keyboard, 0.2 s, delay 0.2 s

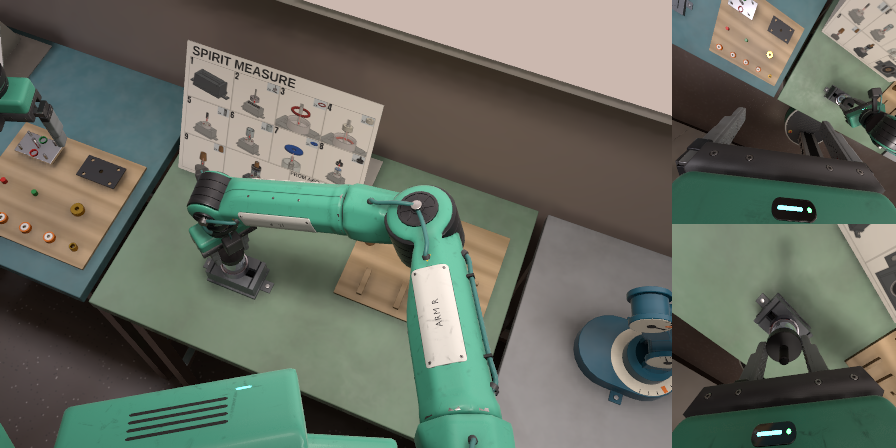R -203 1204 548, 0 100 0, 83 0 55, 49. L -489 893 603, 1 100 1, 100 -1 -6, 110. Base. Camera 1326, 0 89 45, 100 0 0

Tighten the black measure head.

R> e23 x10
